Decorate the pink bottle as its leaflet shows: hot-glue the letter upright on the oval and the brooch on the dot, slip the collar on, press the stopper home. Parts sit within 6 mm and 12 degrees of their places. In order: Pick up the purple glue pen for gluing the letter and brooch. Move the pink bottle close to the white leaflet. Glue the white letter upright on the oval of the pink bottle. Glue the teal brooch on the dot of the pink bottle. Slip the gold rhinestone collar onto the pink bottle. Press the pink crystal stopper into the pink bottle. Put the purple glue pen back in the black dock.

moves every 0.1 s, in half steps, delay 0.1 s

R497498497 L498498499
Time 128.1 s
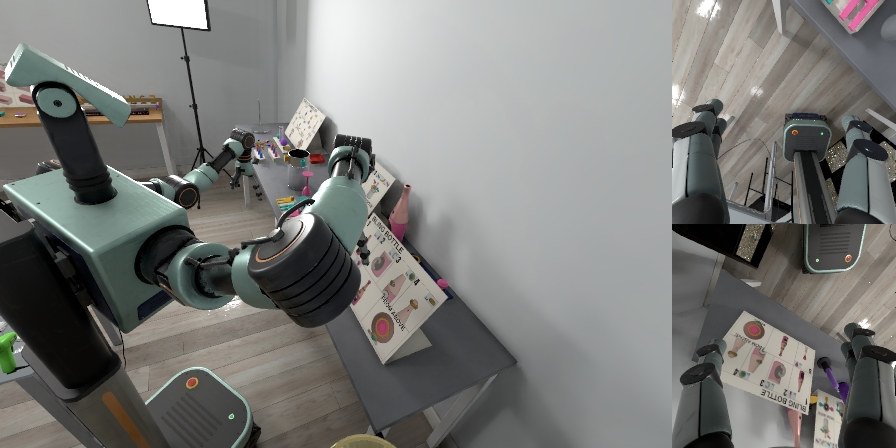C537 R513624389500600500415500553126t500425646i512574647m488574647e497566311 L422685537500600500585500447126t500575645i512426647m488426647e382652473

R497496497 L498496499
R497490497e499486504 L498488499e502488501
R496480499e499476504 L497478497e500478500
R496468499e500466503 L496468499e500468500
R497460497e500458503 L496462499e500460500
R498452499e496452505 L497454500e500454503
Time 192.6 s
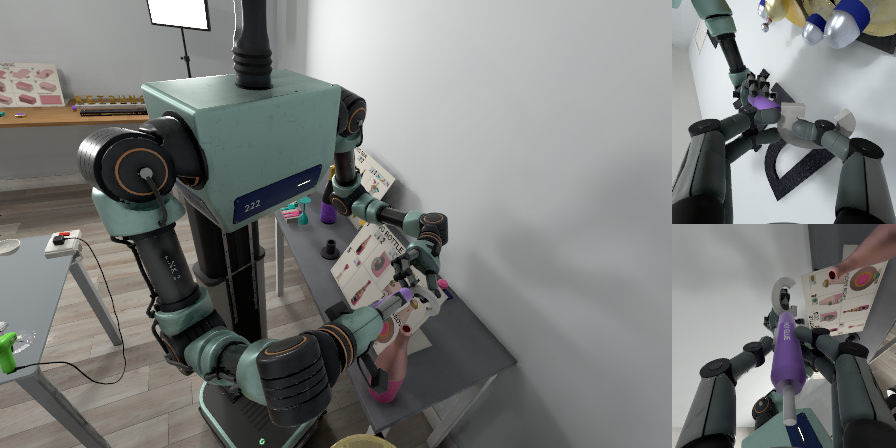C537 R532609334561534571448585504022t500480645i512519646m488520647e448638332 L550620354457500410575555464011t500517630i512489631m488489631e523637465

R500502488t500505498i500495498m500496499
R503508479i500495499
R522522471t500506498i500495499m500496499
R539532472t500505499i500495499
R546534476m500496499
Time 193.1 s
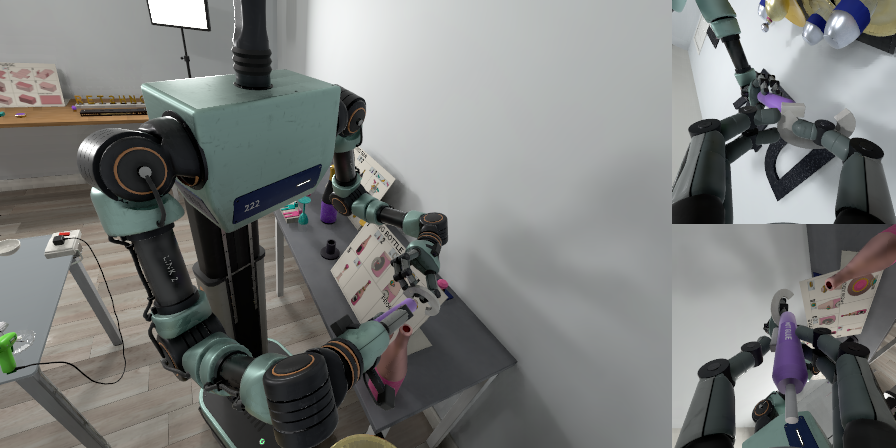C537 R536612329561534571448585504026t500478646i512520647m488522647e448637330 L549620354457500410575555464011t500517630i512489631m488489631e523637465

R541528485
R528516500i500495498
R516504512
R505498512i500496499m500496499
hold
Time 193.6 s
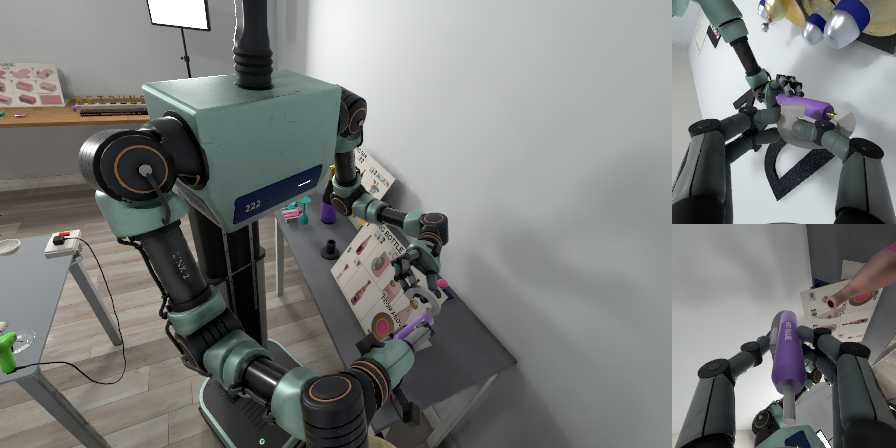C537 R544618328561534571448585504027t500477646i512521646m488522647e455636332 L550620354457500410575555464011t500517630i512489631m488489631e523637465

hold
hold
R497498501
hold
Rt500509497i500492498m500493498
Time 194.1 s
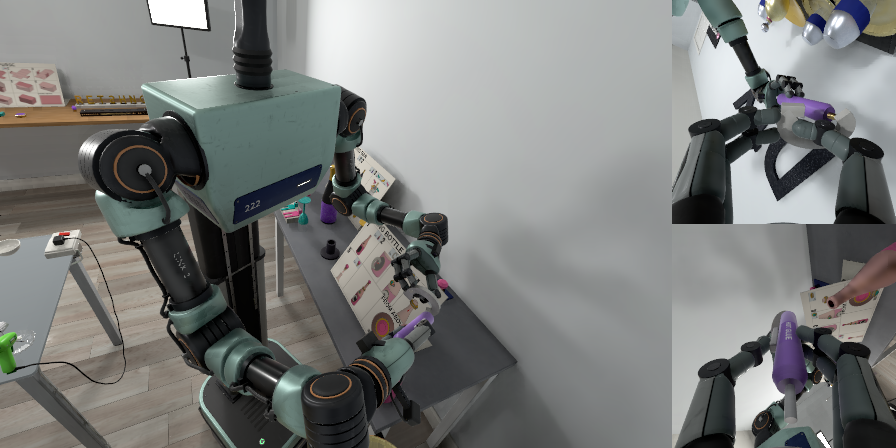C537 R544618328561534571448585504027t500478646i512521647m488522647e456636333 L550620354457500410575555464011t500517630i512489631m488489631e523637465

Rt500515494i500488496m500488496
Rt500519493i500485495m500485495
hold
Rt500515494
Ri500487495
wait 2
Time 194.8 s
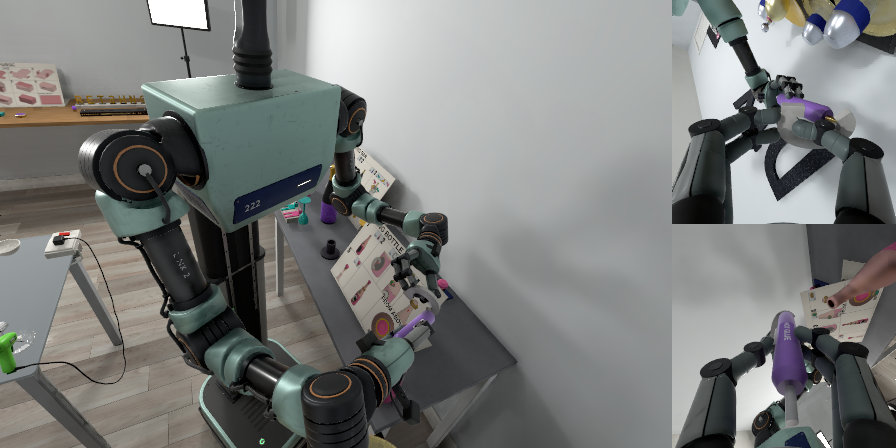C537 R544618328561534571448585504020t500482645i512518646m488520646e456636333 L550620354457500410575555464011t500517630i512489631m488489631e523637465

Rt500511496i500490497m500490497
Rt500508497i500492498m500493498
Rt500506498i500494498m500494498
R496496500t500505499i500495499m500495499
R491494492t500505499m500495499
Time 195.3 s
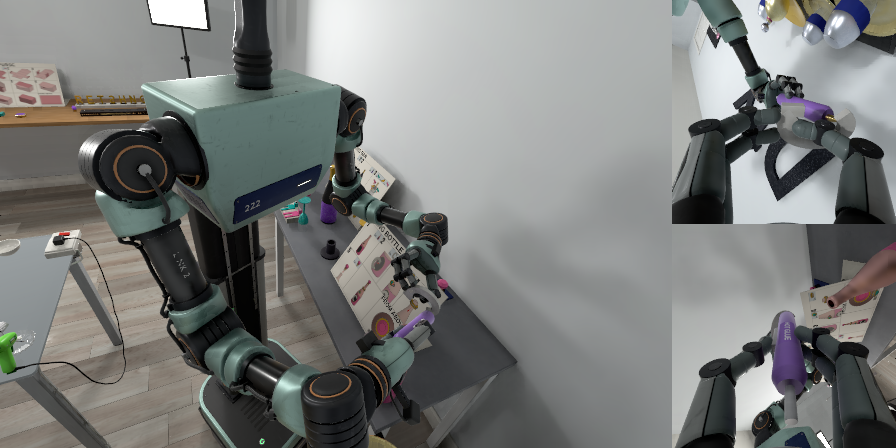C537 R544618328561534571448585504023t500480645i512519646m488520647e456636333 L550620354457500410575555464011t500517630i512489631m488489631e523637465

R484492484i500495499m500495499
R477492473t500505498m500495498
R473490466i500495498
R474490469m500496498
R481492477i500496499m500496499
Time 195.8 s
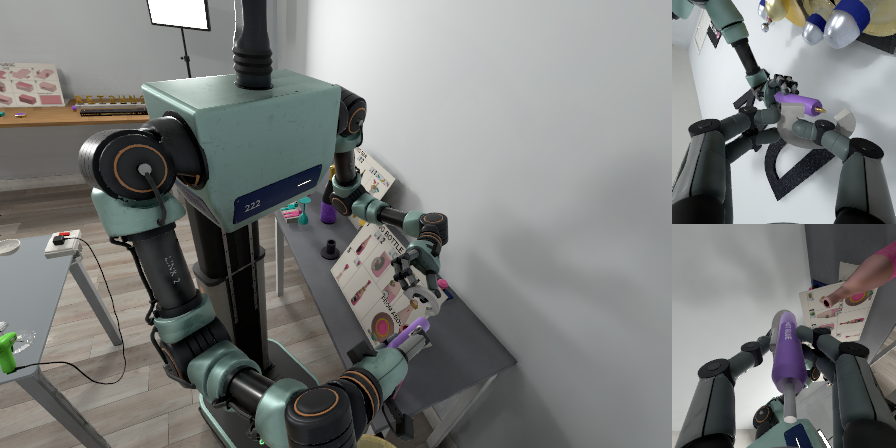C537 R540616322561534571448585504026t500478646i512520647m488521647e451635326 L550620354457500410575555464011t500517630i512489631m488489631e523637465

hold
R497498498
Rt500505499
hold
L497500501499500502500
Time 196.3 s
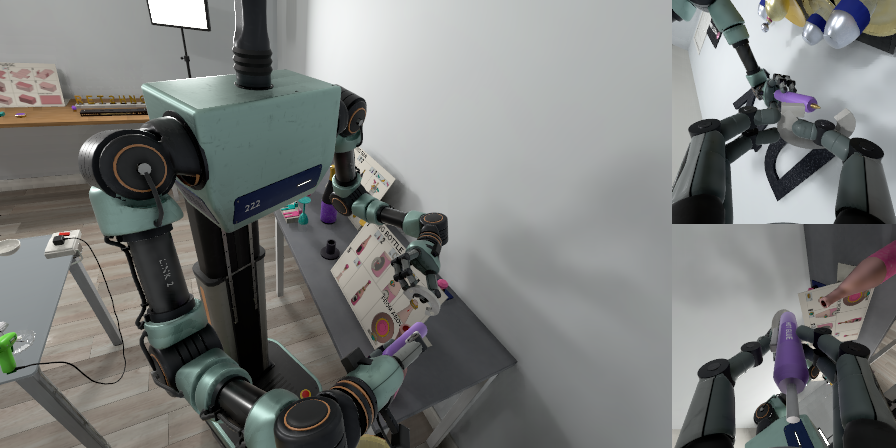C537 R539615320561534571448585504027t500478646i512521647m488522647e449634322 L550620354457500410575555464011t500517630i512489631m488489631e523637465

L495512504502500517500
L491526508504500537500
L482536515506504561500
L473542519508506578500
L469546526508508590500
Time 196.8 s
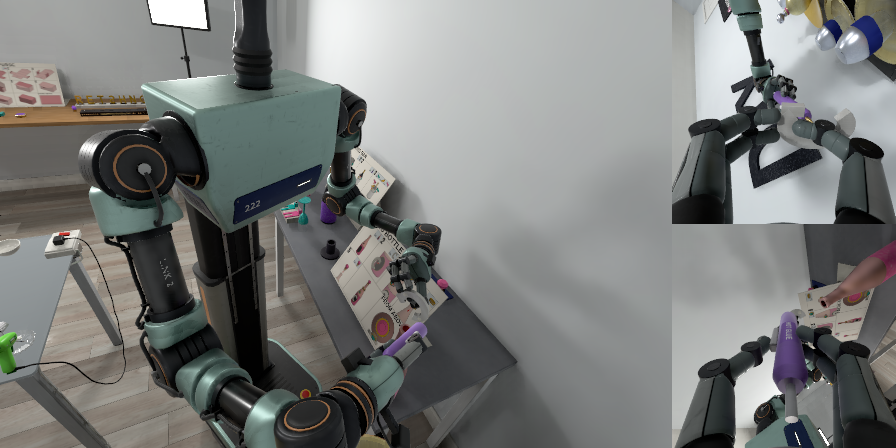C537 R539616320561534571448585504027t500478646i512521647m488522647e449634322 L548626356457489410553577465011t500517630i512489631m488489631e518638465

L467554532506508596500
L471568538503502594500
L474588545500492591500
L484608547499474564500
L494618545502458536500
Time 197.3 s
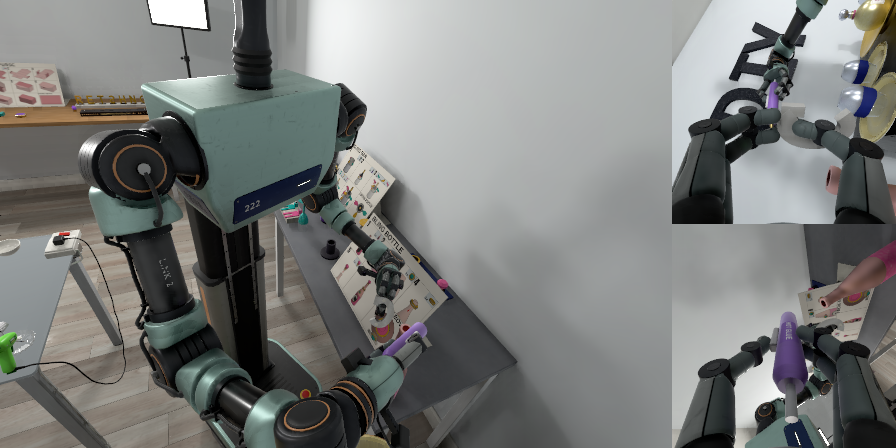C537 R538616320561534571448585504027t500478646i512521647m488522647e449634322 L541643365479461410480592465011t500517630i512489631m488489631e499638466

L501622542507448523500
R499498502 L505622540514446520500
L503620539518450517500
L502624540525456512500
L503622543534466497500
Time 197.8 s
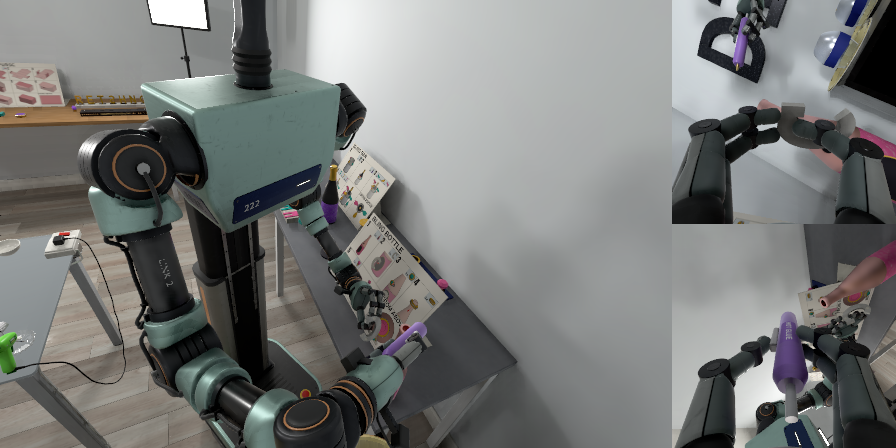C537 R538615320561534571448585504027t500478646i512521647m488522647e449634322 L543676375527470408478591464011t500517630i512489631m488489631e485635465

L506616541544478484500
L514604527548488473500
L523586509545496471500
L524552482531500479500
L523520460
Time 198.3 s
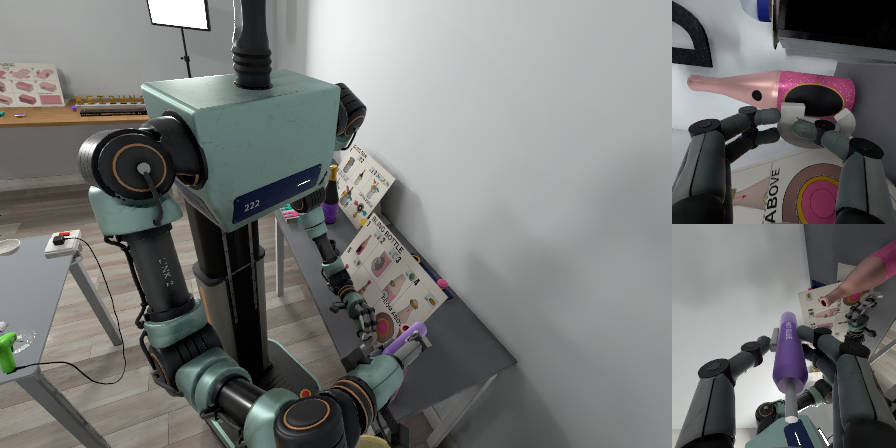C537 R538615320561534571448585504027t500478646i512521647m488522647e449634322 L547703382538498408498600497011t500517630i512489631m488489631e489637462

L518502453
L514498460
L506498478
hold
L499498502
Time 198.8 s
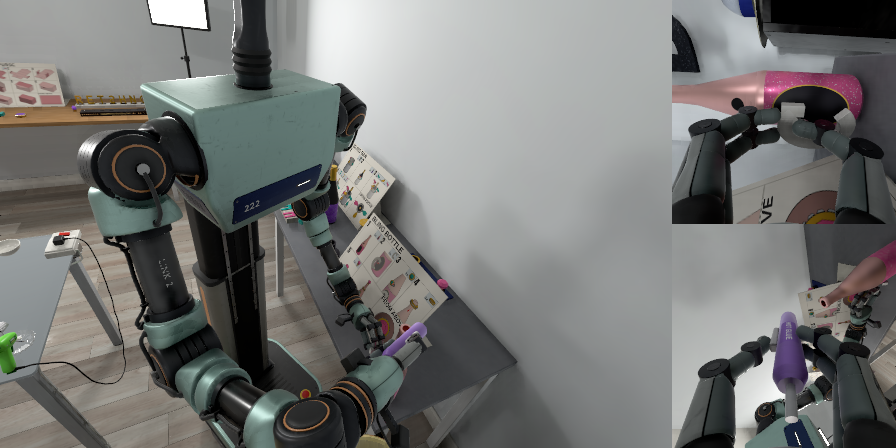C537 R538616320561534571448585504027t500478646i512521647m488522647e449634322 L551704373538500408500600500011t500517630i512489631m488489631e493639456

hold
hold
hold
L501498491501498498500
L502498480501496498500
L502498476
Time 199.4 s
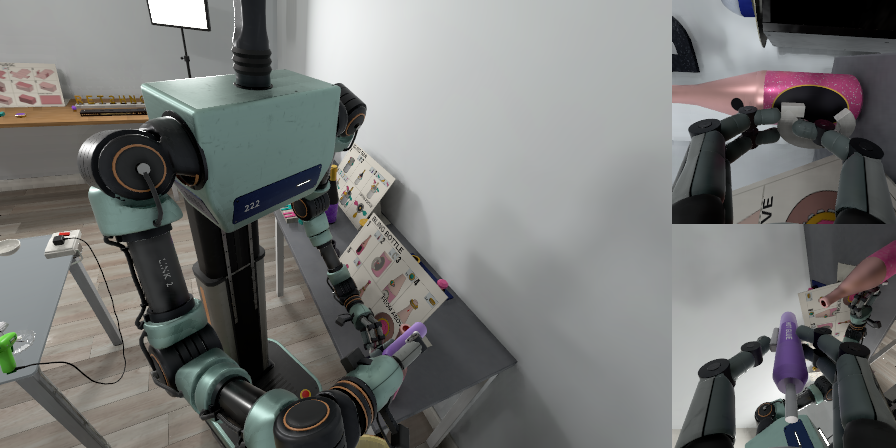C537 R538616320561534571448585504027t500478646i512521647m488522647e449634322 L551704372539501408500600501011t500517630i512489631m488489631e493639456

L502500476500496500500
L504500481
L504498486
L503498490
L503498490
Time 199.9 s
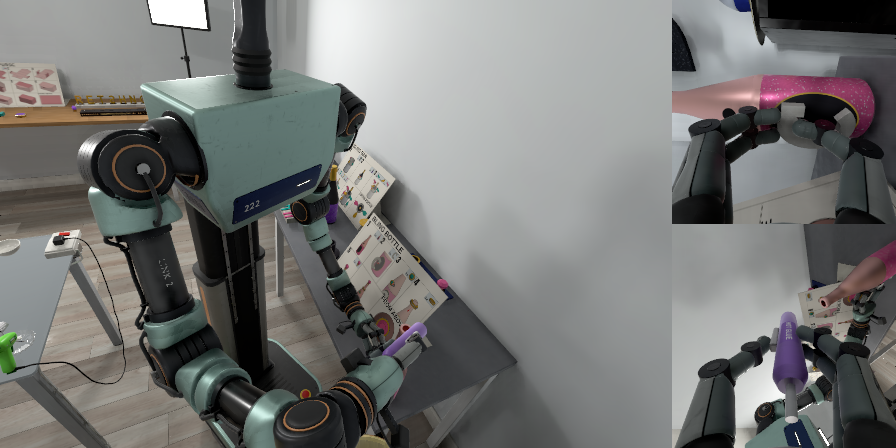C537 R538616320561534571448585504027t500478646i512521647m488522647e449634322 L552704366541501409501600501011t500517630i512489631m488489631e493640452

hold
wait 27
L500498500
L499498502
L497496505
L496496507
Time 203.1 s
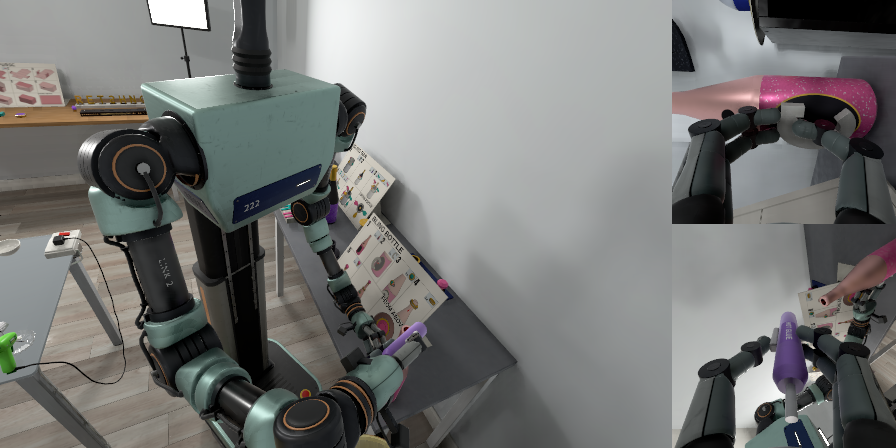C537 R538615320561534571448585504027t500478646i512521647m488522647e449634322 L553704365541501409501600501011t500517630i512489631m488489631e493640451

L496496507
hold
L498498503
hold
hold
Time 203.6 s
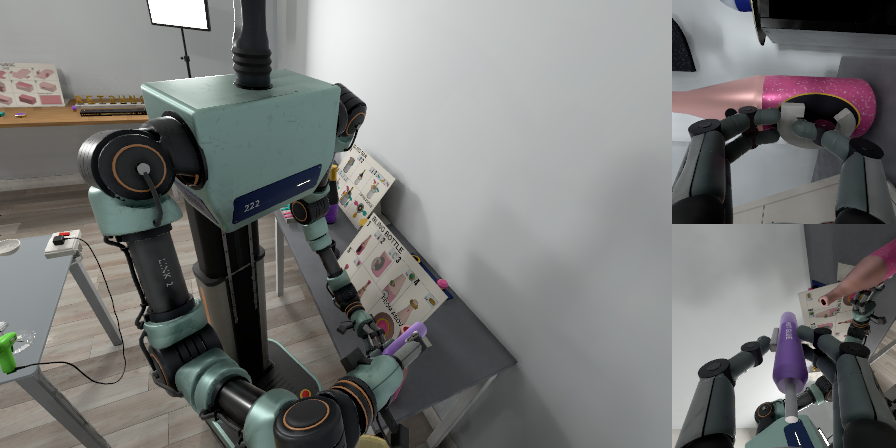C537 R538615320561534571448585504027t500478646i512521647m488522647e449634322 L552704366541501409501600501011t500517630i512489631m488489631e493640452

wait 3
R487506514493496492500 L490498522
R476514525487492486500 L483494541502502497500
R470516531485490482500 L479474552505508484500
R472512528486492485500 L483446545506514469500
R483508518492494491500 L494414526511522453500
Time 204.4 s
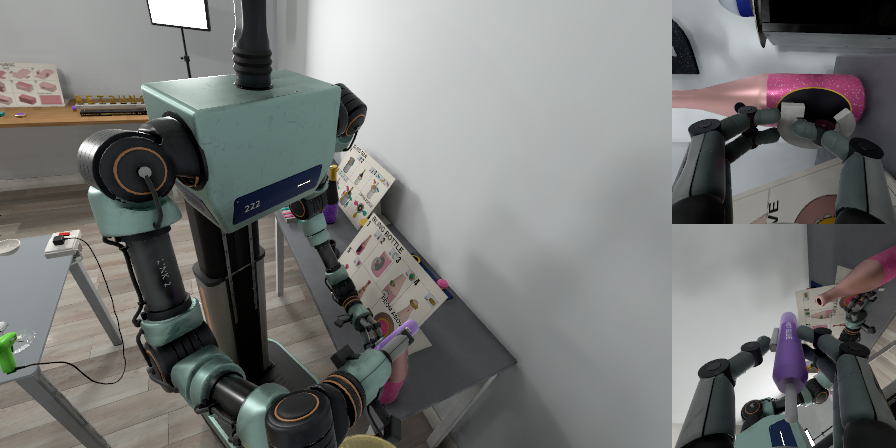C537 R535618323561534572455589496027t500478646i512521647m488522647e445636325 L549702373539501408505600503011t500517630i512489631m488489631e490638458

L506388506514528441500
L517374491511528437500
R500498500500500500500 L518374485506524439500
L520368482502526437500
L518370481501528436500
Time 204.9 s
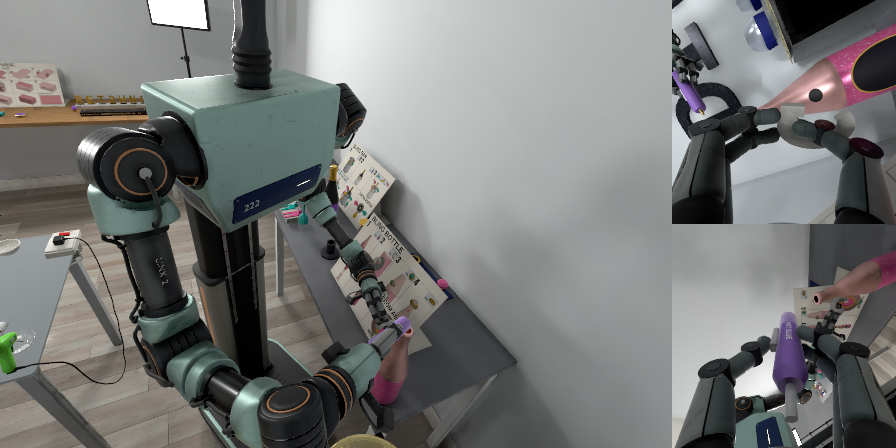C537 R533619325561534572459591492027t500478646i512521647m488522647e443637327 L551675374517497402552585507011t500517630i512489631m488489631e490632475

L518370473500532428500
R499498502 L513374466498534425500
L506376455492538426500
L496382447489540436500
L488392442488538449500
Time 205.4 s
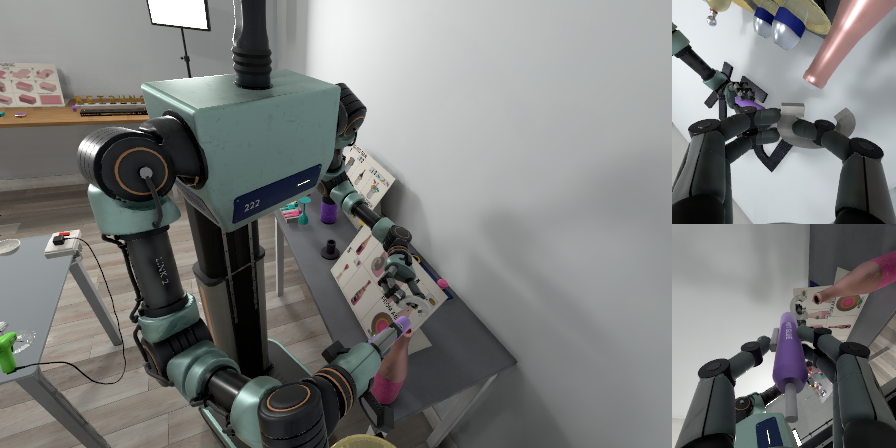C537 R533619326561534572459591491027t500478646i512521647m488522647e443637327 L554642366485496401592537485011t500517630i512489631m488489631e509631482

L480406447490534462500
L478426462492528470500
L480446479496520475500
L486470492497510485500
hold
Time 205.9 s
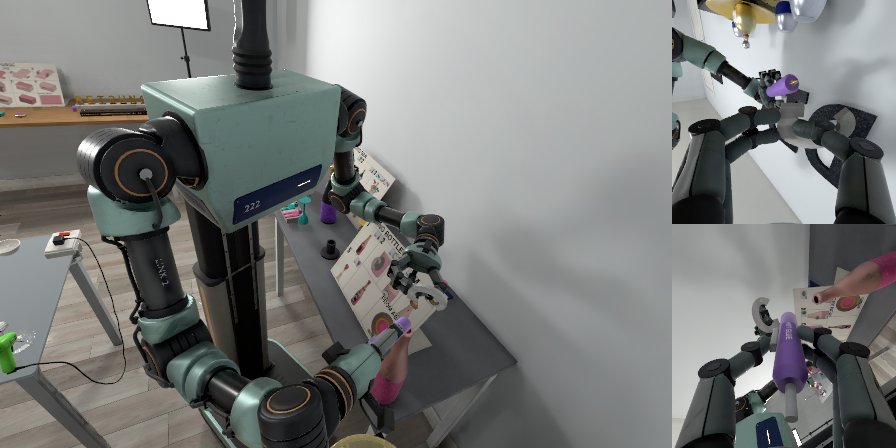C537 R533619325561534572459591492027t500478646i512521647m488522647e443637327 L550621354458500409591503458011t500517630i512489631m488489631e523636467

L498498503
hold
R497496501
R496486507
R494472515
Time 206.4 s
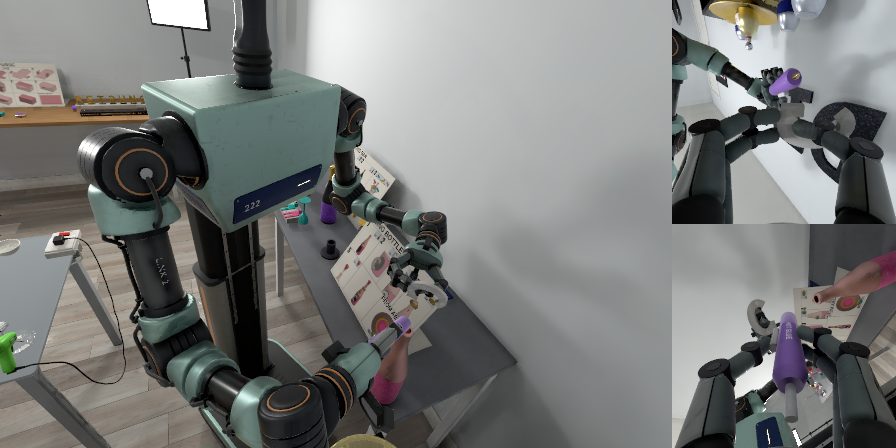C537 R533619326561534572459591492027t500478646i512521647m488522647e443637327 L549619354457500410590500457011t500517630i512489631m488489631e523637466

R491456523
R491448527
R494450526
R496462523
R500476521
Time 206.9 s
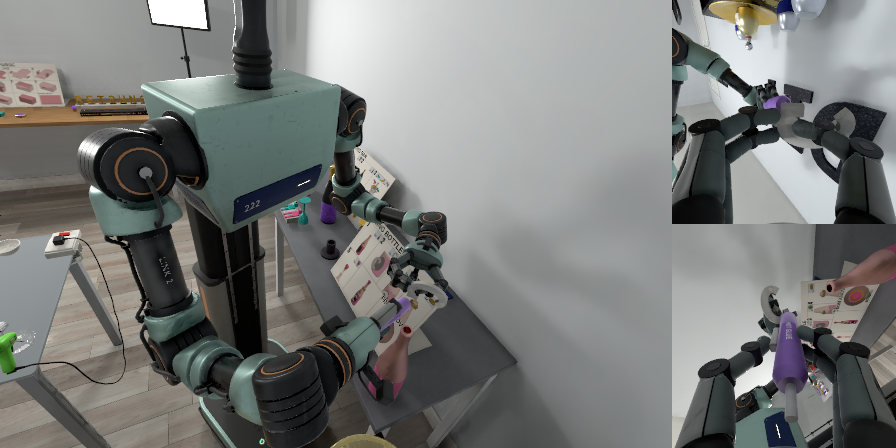C537 R531609331561534572459591491027t500478646i512521647m488522647e446637328 L549619354457500410590500457011t500517630i512489631m488489631e523637466

R502490520
R504496514
hold
hold
hold
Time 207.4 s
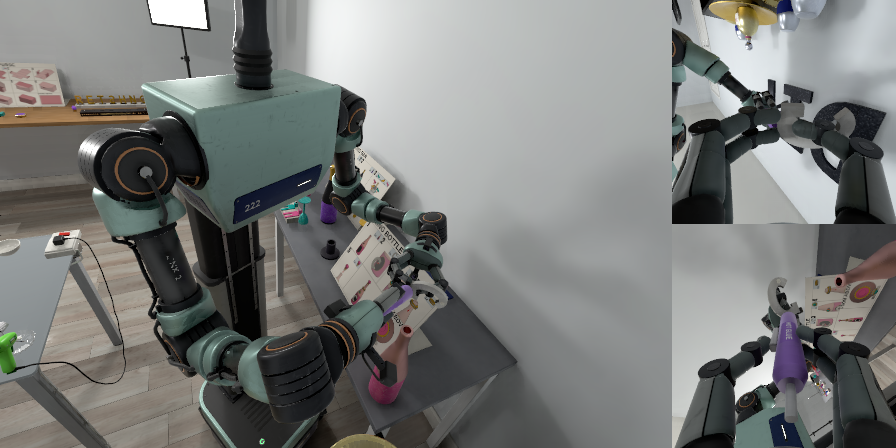C537 R532607334561534572459591491027t500478646i512521647m488522647e450637331 L549619354457500410590501457011t500517630i512489631m488489631e523637466

Rt500508497
Rt500513495i500491497m500491497
Rt500519493i500486496m500486496
Rt500518493i500485495m500485495
hold
Rm500486496
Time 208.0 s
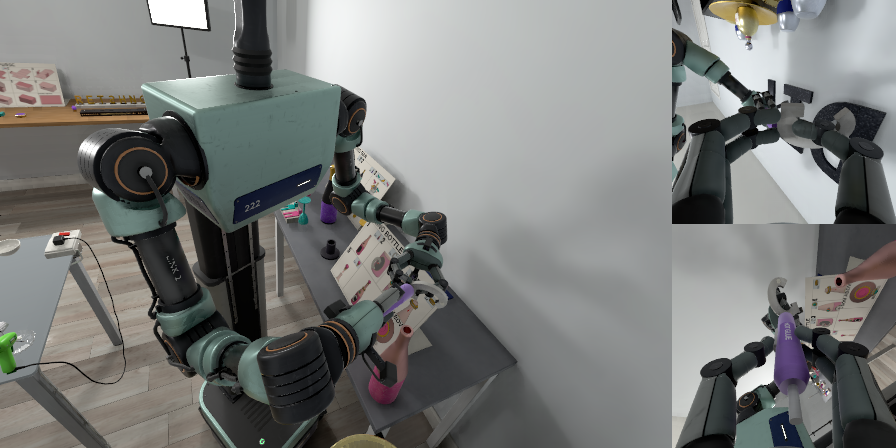C537 R532607334561534572459591491020t500482645i512519646m488520647e450637331 L549619354457500410590500457011t500517630i512489631m488489631e523637466

hold
hold
R496498502t500511496i500490497m500490497
Rt500508497i500492498m500492498
Rt500506498i500494498m500494498
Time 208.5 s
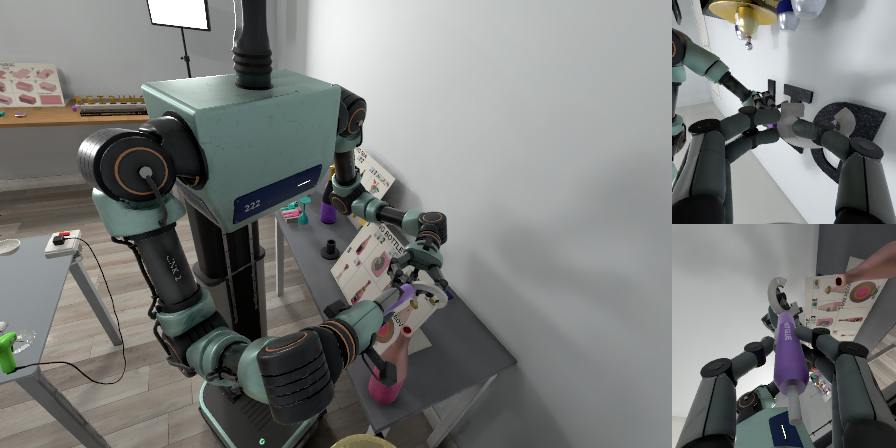C537 R532607334561534572459591491020t500482645i512519646m488520647e450637331 L549619354457500410590501457011t500517630i512489631m488489631e523637466

R497496498t500505498i500495498m500495498
R500498488t500505498
R506498478i500495499m500495499
R527500469t500505498i500495499m500495499
R550500466
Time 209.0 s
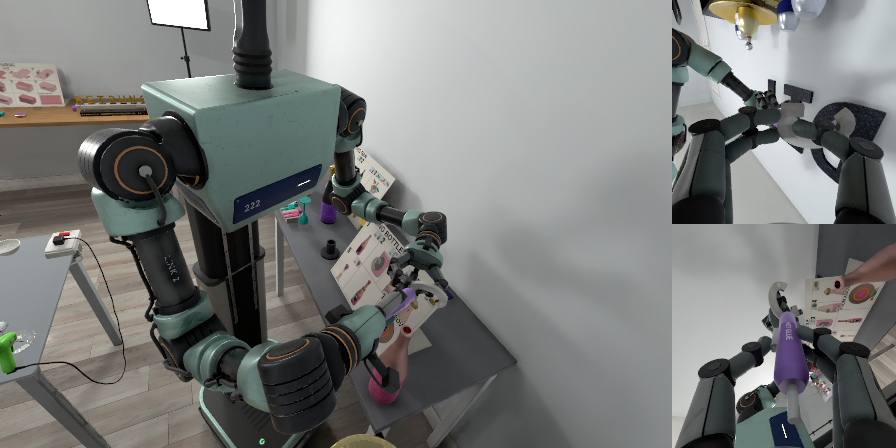C537 R533607331560534572459591491025t500479645i512521647m488522647e449637329 L549619354457500410590500457011t500517630i512489631m488489631e523637466

R556500472i500495499m500495499
R548498482t500505499
R529498498
R515498511
R504498514
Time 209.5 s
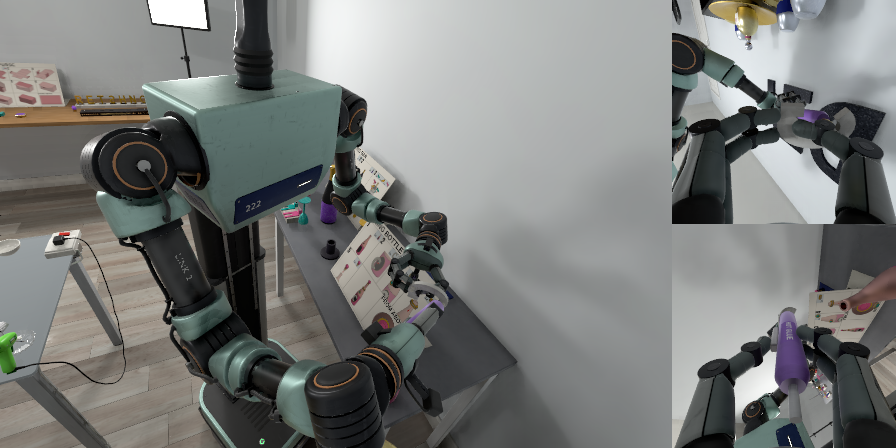C537 R545607327560534572459591492027t500478646i512521647m488522647e460632327 L550620354457500410590501457011t500517630i512489631m488489631e523637466

hold
hold
R498498499i500496499
hold
hold
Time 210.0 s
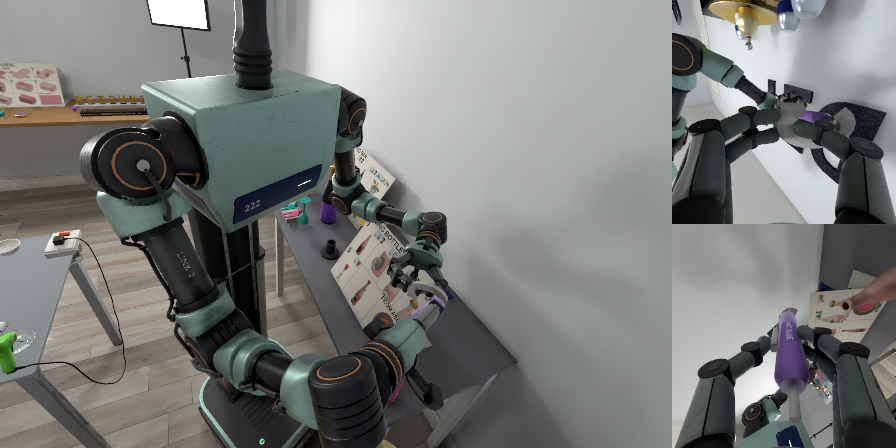C537 R546607328561534572459591492027t500478646i512521647m488522647e461633329 L549619354457500410590501457011t500517630i512489631m488489631e523637466

Rt500509497i500492498m500492498
Rt500515495i500488496m500487496
Rt500519493i500485495m500484495
Rt500517493m500485495
Ri500486495m500486495
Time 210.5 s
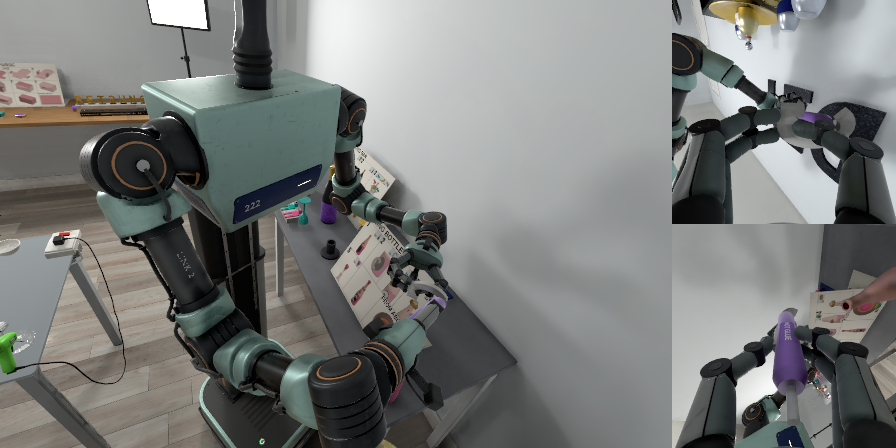C537 R546607328561534572459591492020t500482645i512519646m488520647e461633329 L549619354457500410590500457011t500517630i512489631m488489631e523637466

Rm500486495
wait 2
Rt500511496i500490497m500489497
Rt500508497i500492498m500492498
Rt500506498i500494498m500493498
R497498498t500505498i500494498m500494498
R492496491t500506498i500495498m500494498
R485492482t500506498m500495498
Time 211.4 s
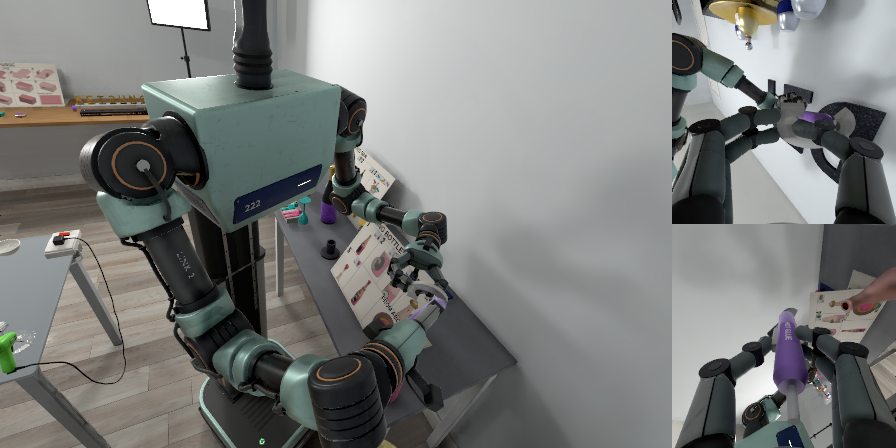C537 R546607327561534572459591492024t500479645i512520647m488521647e461633329 L549619354457500410590501457011t500517630i512489631m488489631e523637466

R477490473i500495499
R472490468t500505499i500495499
R475490472
R480492479
R489496491i500495499m500495499
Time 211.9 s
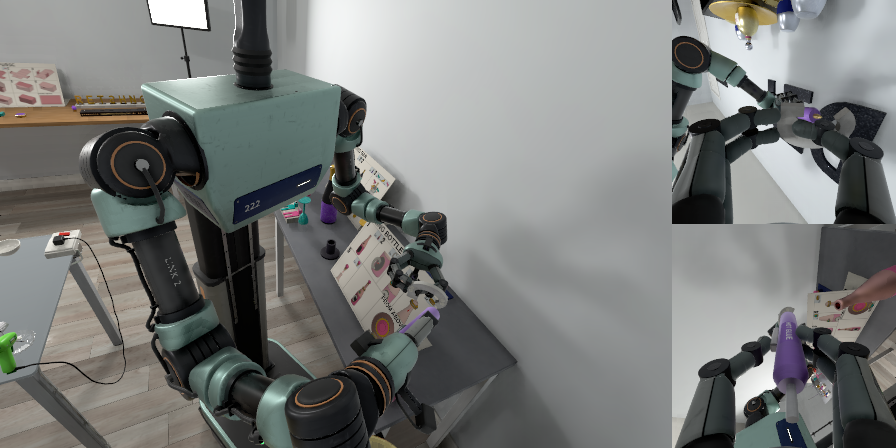C537 R541605320561534572459591491026t500478646i512521647m488522647e456631320 L549619354457500410590500457011t500517630i512489631m488489631e523637466

hold
R499498502
hold
hold
hold
L505518507502494508500
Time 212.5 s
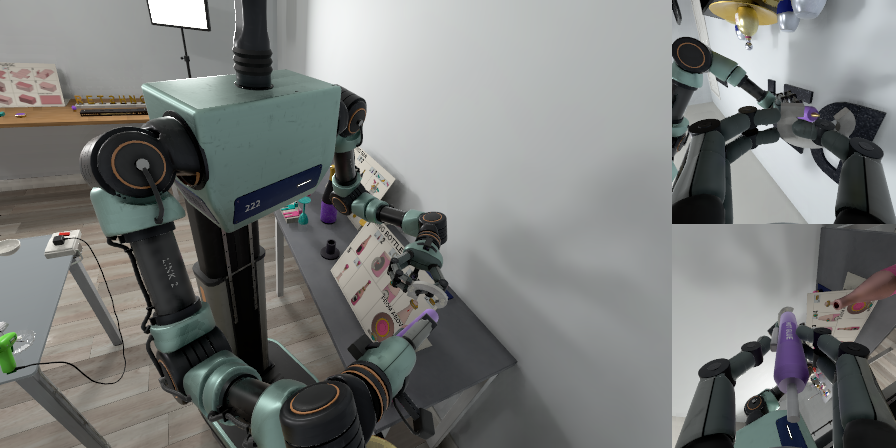C537 R540605319561534572459591492026t500478646i512521647m488522647e454631318 L549619354457500410590501457011t500517630i512489631m488489631e523637466

Rt500505498 L512540519503486518500
L517564535506476522500
L515582550510468527500
L510598559514464543500
L501610558515462562500
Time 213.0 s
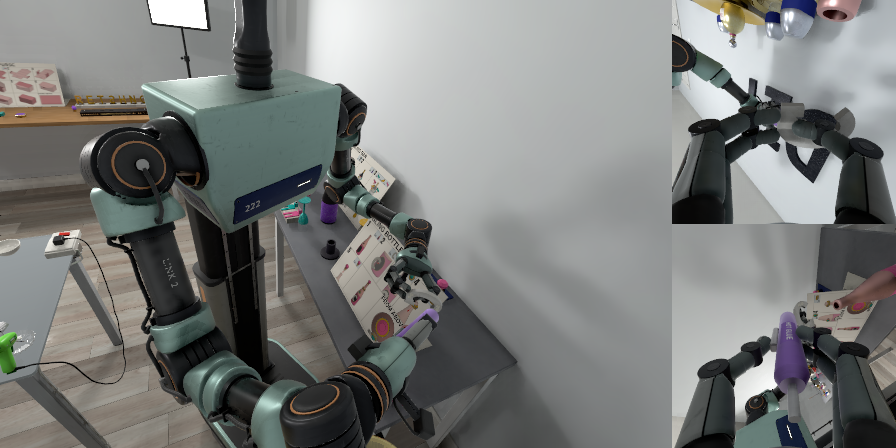C537 R540605319561534572459591492027t500478646i512521647m488522647e454631318 L553634362474499403595520475011t500517630i512489631m488489631e517633476

L490614550511464576500
L481614540505466584500
L475616534498468587500
L471620534493470584500
L469622533490472573500
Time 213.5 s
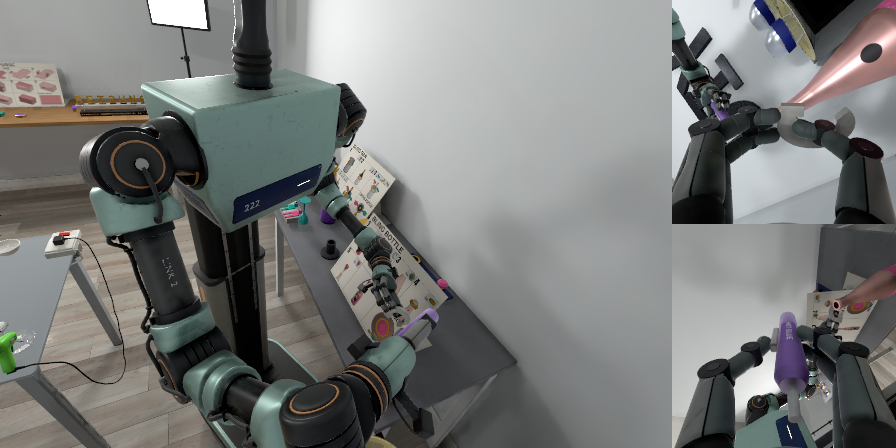C537 R540605319561534572459591492027t500478646i512521647m488522647e454631318 L551664373507496400561580501011t500517630i512489631m488489631e496631481

L472620532490474561500
L475620534491472555500
L483618534492472549500
L492600518496476539500
L501580498499480530500
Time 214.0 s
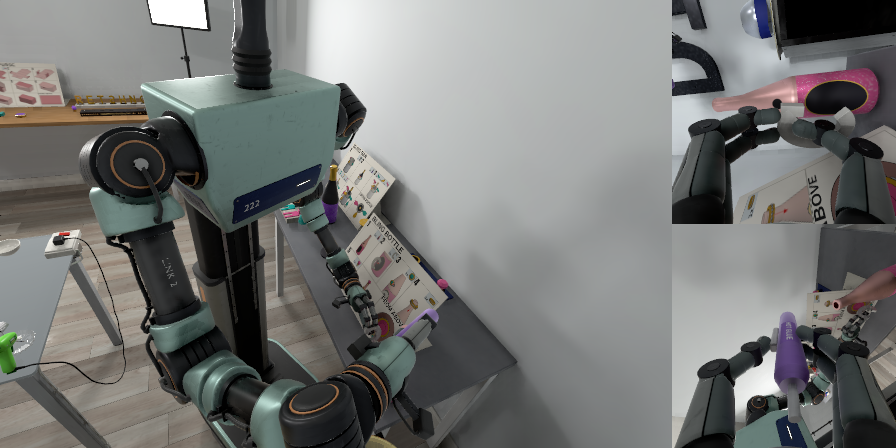C537 R540605319561534572459591492027t500478646i512521647m488522647e454631318 L545696382533497406513599501011t500517630i512489631m488489631e487634468

L512546475502488517500
L517518459
L519500456
L514498464
L507498481
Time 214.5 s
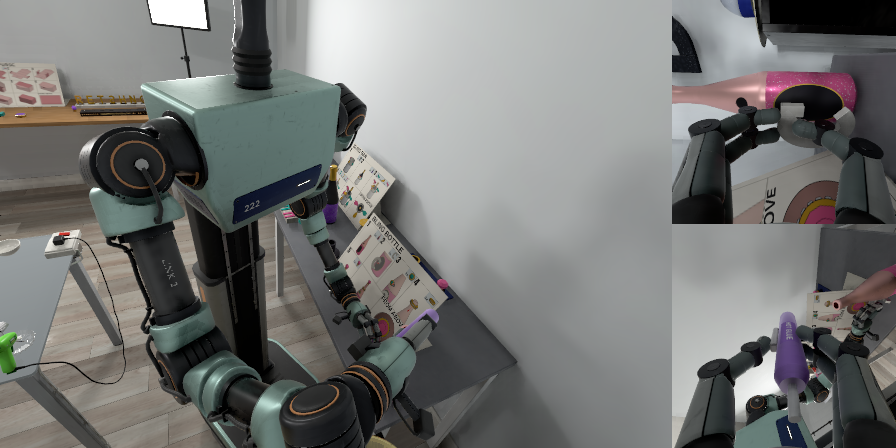C537 R540605319561534572459591492027t500478646i512521647m488522647e454631318 L549704374540500408502600502011t500517630i512489631m488489631e491638457

L501498494
hold
L499498502
L500498500
L502500492498500499500
L504500481497500498500
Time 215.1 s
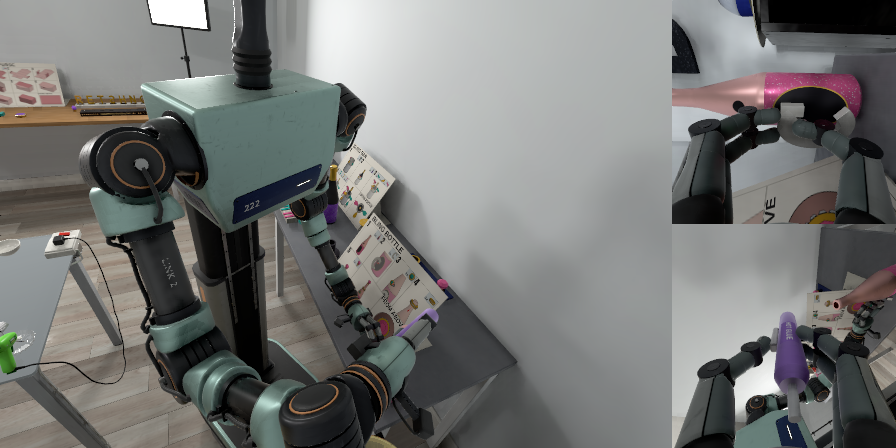C537 R540605319561534572459591492027t500478646i512521647m488522647e454631318 L550704372540501408502600502011t500517630i512489631m488489631e491639456

L504500477497498498500
L506500478497498498500
L505500484
L505498487
L503500490
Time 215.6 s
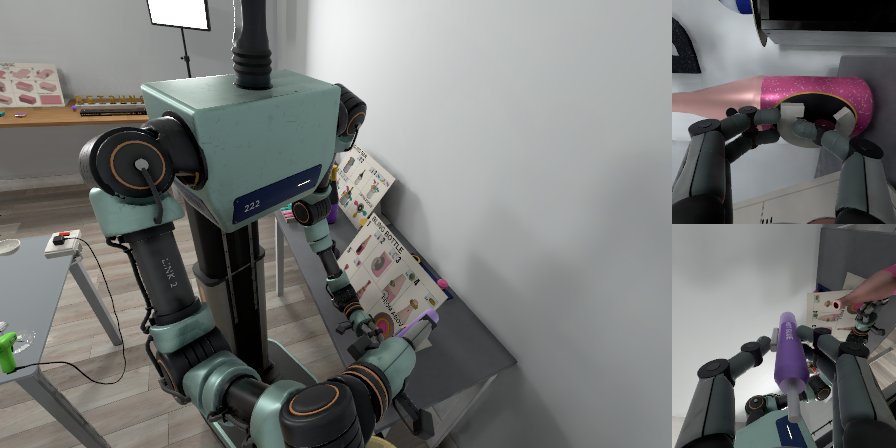C537 R540605319561534572459591492027t500478646i512521647m488522647e454631318 L552704367541498409504600499011t500517630i512489631m488489631e494640450

L502498492
L501498494
hold
hold
hold
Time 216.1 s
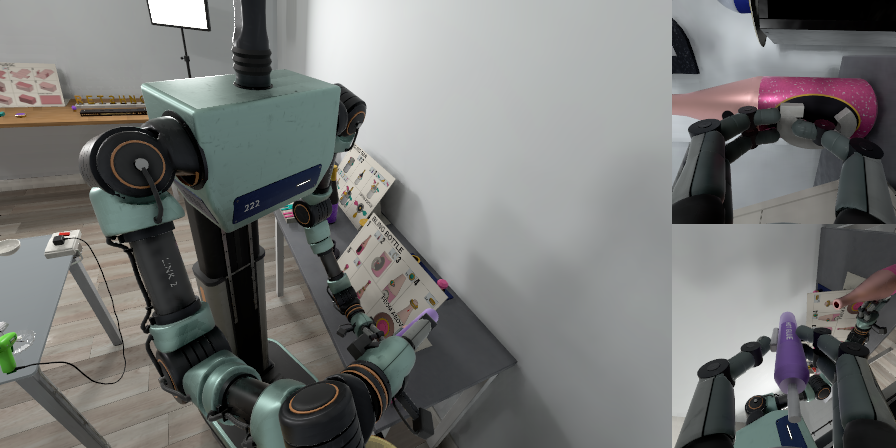C537 R540605319561534572459591492027t500478646i512521647m488522647e454631318 L552705365541498409504600499011t500517629i512489631m488489631e495640449

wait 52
L499498502
hold
L498496503
L497496505
L496494507
hold
hold
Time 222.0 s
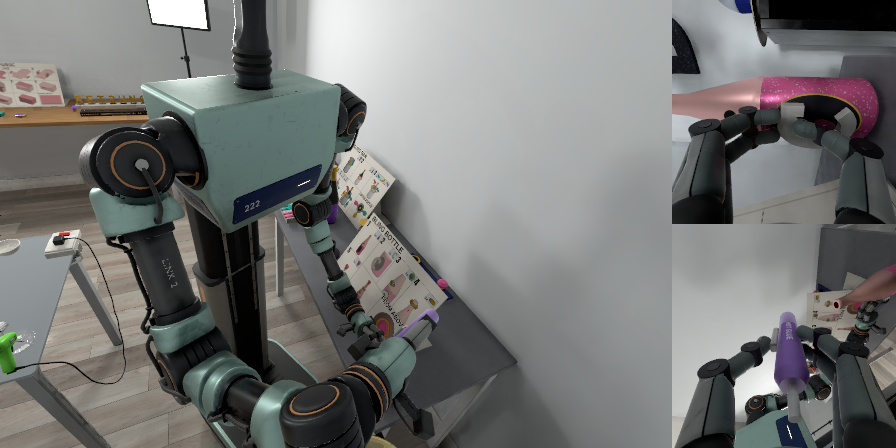C537 R540605319561534572459591492027t500478646i512521647m488522647e454631318 L552704365541498409504600499011t500517630i512489631m488489631e494640450

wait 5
L499500502
L500502500
L501502498
L502502497
hold
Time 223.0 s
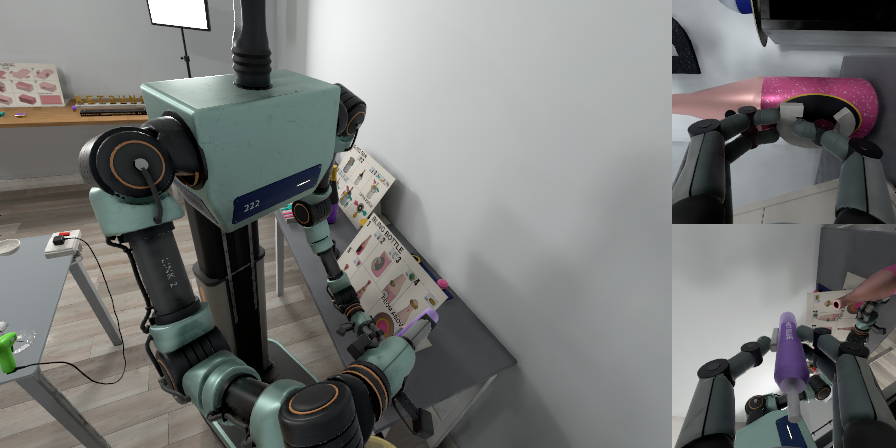C537 R540605319561534572459591492027t500478646i512521647m488522647e454631318 L552704366541498409504600499011t500516630i512488631m488488631e495640450

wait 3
Li500504498m500504498
hold
hold
L500500500t500499500i500502499m500502499
L498498503t500500501i500500501m500500501
Lt500502500i500498500m500498500
Lt500503500i500497500m500497500
